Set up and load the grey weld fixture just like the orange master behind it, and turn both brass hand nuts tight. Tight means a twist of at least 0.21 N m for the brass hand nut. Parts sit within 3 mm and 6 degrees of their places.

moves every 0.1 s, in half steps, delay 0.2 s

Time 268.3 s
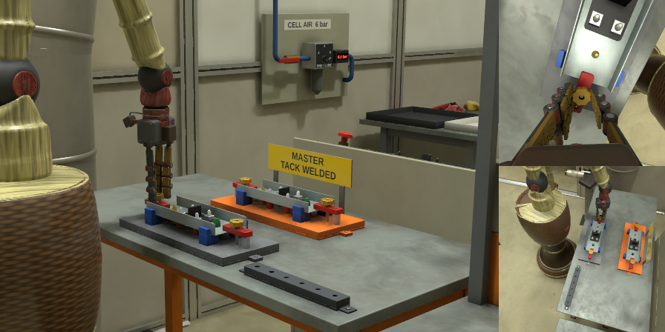C512 R443615717499600501435500424029e411454677

R499498498500618500500
R499498498500618500500
R499498498500592500500
R499498498500548500500
hold
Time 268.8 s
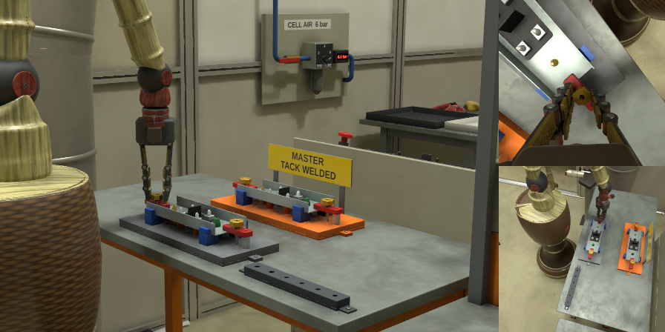C512 R442615718500600501402500518029e411454677

hold
hold
R499498498500498500515
R499498498500500500511
hold
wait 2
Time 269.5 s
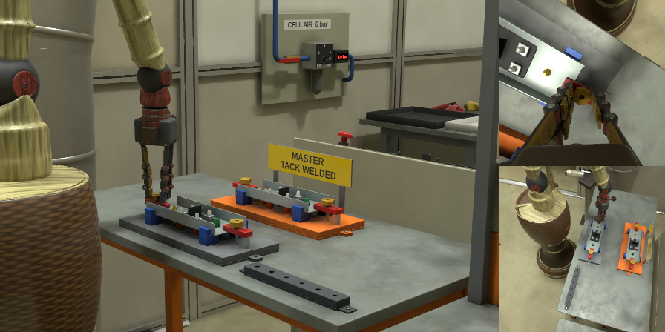C512 R442615718501600501404500530029e411454677

hold
hold
hold
R499496496500474500500
R501496497500428500500
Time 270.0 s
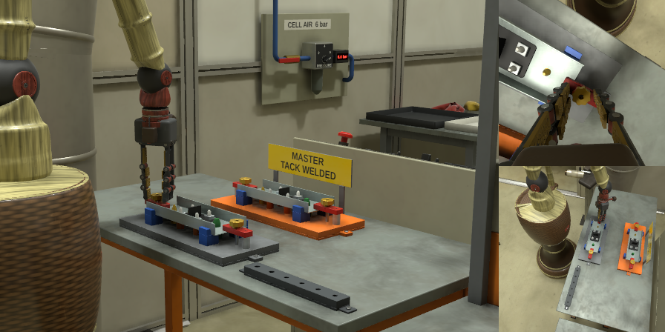C512 R442615718501600501404500529040e411454677

R501496497502396499500
R499498498501384502500
R498498497500382500500
R499498498500382500500
R498496497500382500500
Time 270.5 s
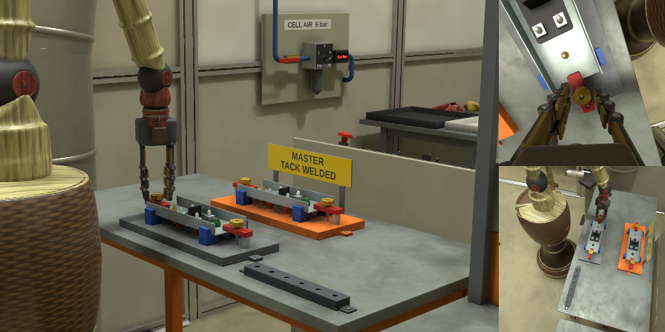C512 R442615718500600501415500447040e411455677

R499496496500382500500
R499496496501384502500
R501498497501384502500
R501498497500382500500
R499498498500382500500
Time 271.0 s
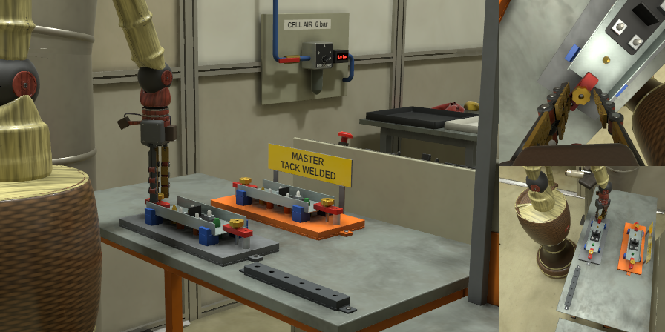C512 R443615717498600500504500400040e411455677

R499496498500382500500
R501496497502382499500
R501496497502382499500
R498498497500384500500
R498498497500384500500
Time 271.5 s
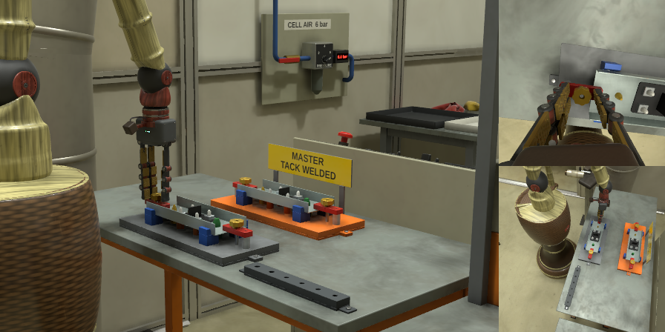C512 R443615718499600499589500455040e411455677

R499498498500382500500
R501496497500382500500
R501496497500382500500
R499496496500382500500
R498496497500382500500
